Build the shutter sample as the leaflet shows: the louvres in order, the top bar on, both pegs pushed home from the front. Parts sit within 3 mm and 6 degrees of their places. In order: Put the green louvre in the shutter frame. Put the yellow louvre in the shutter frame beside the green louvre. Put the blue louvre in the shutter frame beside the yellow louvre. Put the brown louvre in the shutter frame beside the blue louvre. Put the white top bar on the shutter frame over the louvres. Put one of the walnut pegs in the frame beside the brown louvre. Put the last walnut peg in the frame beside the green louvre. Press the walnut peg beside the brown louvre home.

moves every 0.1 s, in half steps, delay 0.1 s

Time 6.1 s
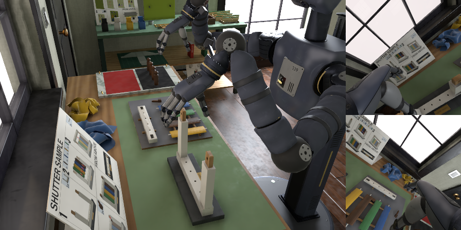C532 R500601538500600500403500476096t515488623i521606624m504606625r487607622l472604602e537610599 L507607418500600500597500524096t515512623i521394624m504394625r487393622l472396602e572618391

hold
B498500505
B495500519
L503498498 B490500537
R504498495 B485499552
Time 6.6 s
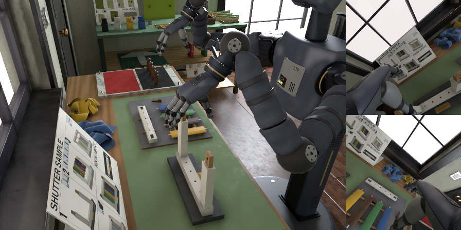C532 R500602534500600500404500473096t515488623i521606624m504606625r487607622l472604602e536610598 L512607414500600500596500527096t515512623i521394624m504394625r487393622l472396602e576618390

L506498495 B483499561
B483499563
R500500500 B484499557
B486499547
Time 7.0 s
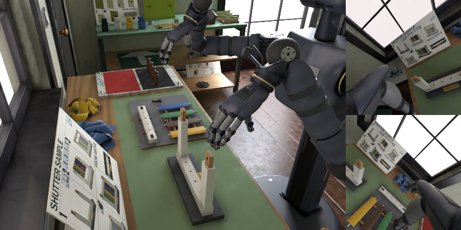C532 R505601510500600500410500456096t515488623i521606624m504606625r487607622l472604602e527610580 L538607394500600500590500545096t515512623i521394624m504394625r487393622l472396602e604618383

B490500532
B496500514
R496500505 L494502502
hold
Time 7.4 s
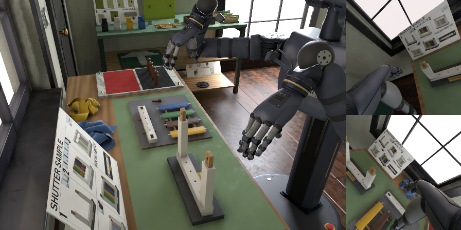C532 R508601500500600500414500448096t515488623i521606624m504606625r487607622l472604602e524610570 L551607388500600500586500552096t515512623i521394624m504394625r487393622l472396602e621619381

R498502501
hold
hold
hold
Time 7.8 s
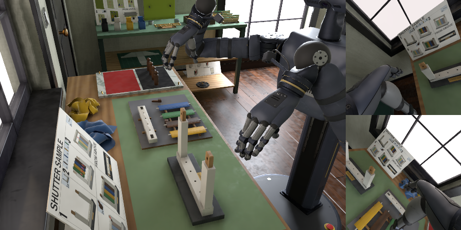C532 R508601501500600500414500449096t515488623i521606624m504606625r487607622l472604602e524610570 L550607388500600500586500551096t515512623i521394624m504394625r487393622l472396602e620619382

L498500501
hold
hold
hold
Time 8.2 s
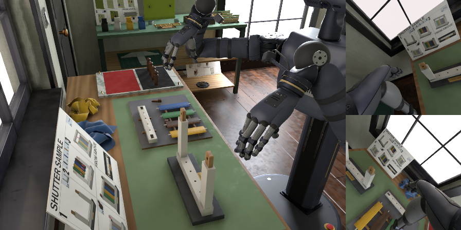C532 R507602501500600500414500449096t515488623i521606624m504606625r487607622l472604602e524610570 L550607388500600500586500551096t515512623i521394624m504394625r487393622l472396602e620619382

Rr500499500
Ri501500500m501500500r500482501l500495503
Ri502500500r501452490l503467506
Ri502500500m502500500r502439461l507440489
Rr502459450l507445459
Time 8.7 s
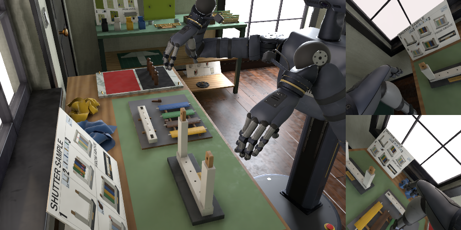C532 R507602501500600500414500449096t515488623i522605624m505606625r488582621l473592608e524610570 L550607388500600500586500551096t515512623i521394624m504394625r487393622l472396602e620618382

Rr501485464l502474455
Rr501498482l501496474
Rl500501491
Rr500500495l501500496
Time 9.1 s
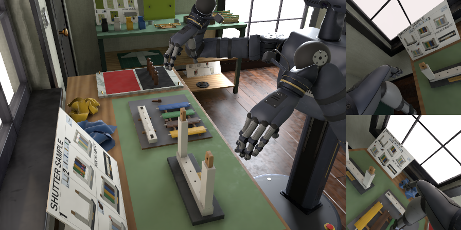C532 R507601501500600500414500449096t515488623i523606624m506606625r490540571l478539564e524610570 L550607388500600500586500551096t515512623i521394624m504394625r487393622l472396602e620618382

Rr500500498l501500498 Lr500501500
Rl500500499 Li501500500m501500500r500518501l500505503
Li502500500r500547490l503533506
Li502500500m502500500r502561461l507560489
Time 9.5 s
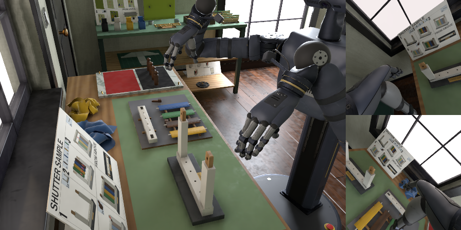C532 R507601501500600500414500449096t515488623i523606624m506606625r490540566l479539560e524610570 L550607388500600500586500551096t515512623i521394624m504394625r487399622l472397603e620618382

Lr503542450l507555459
Lr502516460l502526455
Lr501502482l501504474
Ll500499491
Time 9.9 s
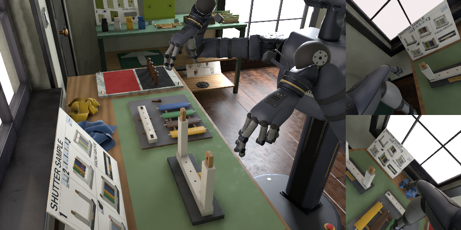C532 R507601501500600500414500449096t515488623i523606624m506606625r490540566l478539560e524610570 L550607388500600500586500551096t515512623i523394624m506394625r490460573l479462570e620618382

Rt500503501i500494501m500497500 Lr500500498l501500498
R499510506500494500500t500511501i500485501m500488500 Ll501500498
R499522511500486500500t500512501i500486500m500488500e512508531 Ll500500498
R497544522502474499500t500512500i501489500m500488500e523520558
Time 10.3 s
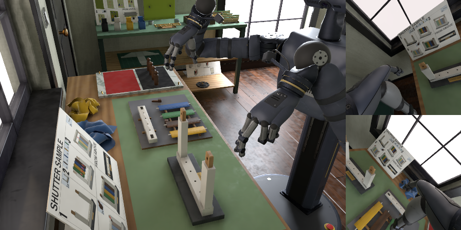C532 R507602501500600500415500447092t515492624i523597626m506601625r490540566l478539560e525611571 L550607388500600500586500551096t515512623i523394624m506394625r490460567l479461561e620618382

R496564534502462499500t500511500m500488500e537532580
R492580542502454499500t500506500i500494500m500489500e549538589
R493588546503448498500t500506500i500495500m500495500
R495590549503446498500t500501500i499500500m501500500
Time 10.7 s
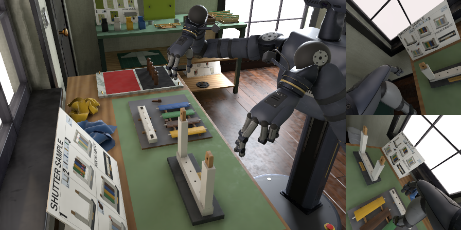C532 R506616508500600502432502426064t515507624i524586625m506585625r490540566l478539560e532617587 L550607388500600500586500551096t515512623i523394624m506394625r490460566l478461560e620618382

R494590551503446500500t500511500i500496500m500496499r500501499l501500499
R495590549503444500500t500502500i500499500m500499500r500501500
R497590548503444498500t500508500i500495500m500495500r500500499
R497590548503446498500t500498500i500501500m500501501r500500501
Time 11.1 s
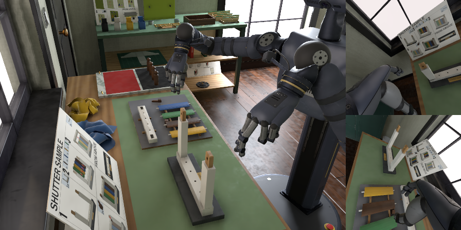C532 R505636519500600505468505405053t515514625i524582625m506581625r490540565l479539559e545618604 L550607388500600500586500551096t515512623i523394624m506394625r490460566l478461560e620619382

R495590549503446500500i500501500m500501500
R493586546503448500500
R494576541502454499500t500498500
R497556528502466499500
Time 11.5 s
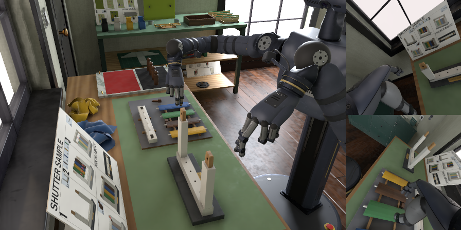C532 R504655530499600507508507401054t515512625i524582625m506582625r490540566l479539559e550619609 L550607388500600500586500551096t515512623i523394624m506394625r490460566l478461560e620619382

R499534516503480500500
R501516507503490500500
hold
hold
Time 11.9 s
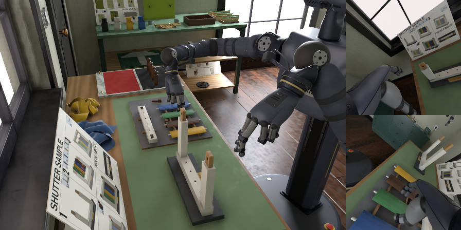C532 R504664534498600507526508404055t515512625i524582625m506582625r490540566l479539559e550622608 L550607388500600500586500551096t515512623i523394624m506394625r490460566l478461560e620619382

R503508500 L499502511501498502500t500497501i500506501m500503500
R504518499 L497506525501496502500t500489501i500515501m500512500e500500500
R504530499 L494512551502490503500t500488501i501514500m500512500e499490498
R504542499500498500500 L489514574506486505500t500488500i501511500m500512500e493484501
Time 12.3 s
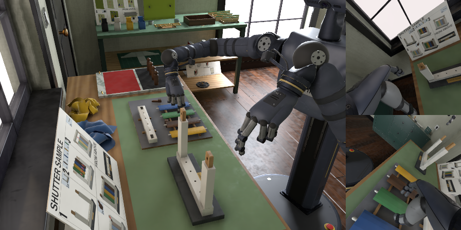C532 R504666534498600508526508404055t515512625i524582625m506582625r490540566l479539559e551622608 L549608391499600501585500553092t515508624i523403626m506399625r490460566l478461560e620619382

R502542499 L487518594508484507500t500489500i500512500m500512500e484478505
R500534500t500504500i500496500m500496500 L484520604508480507500t500487500i500513500m500512500e478470507
R500522503t500505500i500495500m500495500 L486520605508480507500t500487500i500512500m500512500e468464515
R500510500t500509500i500492500m500492500 L486518605509480508500t500489500i500512500m500512500e462460522
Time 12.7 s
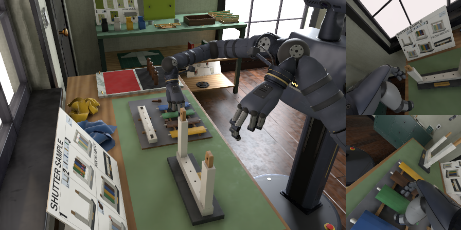C532 R505675534498600508527508404054t515512625i524581625m506581625r490540566l479539559e551625608 L546612411494600505578501563059t515492624i524420625m506415625r490460566l478461560e616614383

Rt500502500i500498500m500499500 L486520605509480508500t500490500i500505500m500512500e457458529
R501504502t500507499i500495499m500497499r500500498l500501499 L483522605509480508500t500491500i500505500m500505500e451456535
R500500503t501514497i499492499m500493498r500500497l500500498 L484524606508480507500t500497500m500505500e445458543
R500496503t501520496i499489499m500490498r500500497l500500497e500504500 L487522607508480507500t500497500e445458553
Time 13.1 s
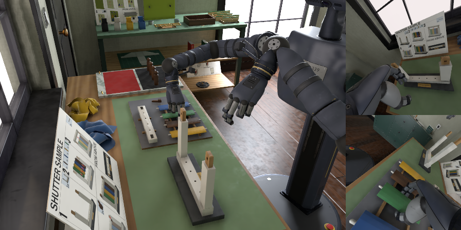C532 R505676534498600507527507404042t515519624i524577625m506576625r490540566l479539559e551625608 L543616434487599509567502574033t515478625i524430625m506429625r490460566l478461560e607605389

R500492503t501516496i499490498m500491498r500500497e500492503 L488516595508482507500t500497499i500502499m500503499r500499499e451462554
R503492500t501512497i500491499m500493499r500500497l501501497 L490514579508486507500t500490498i499505499m500505498r500499498l501499498e460468549
R502488499t501507498i500493499m500494499r500500497 L495510552505490504500t500497500i500501500m500501500r500500499l501500500e476472531
R502486499t500505499i500495499m499494499r500500497l501501498 L498506530504494502500t500494499i500503500m500503500r500500499l500500499e486482521
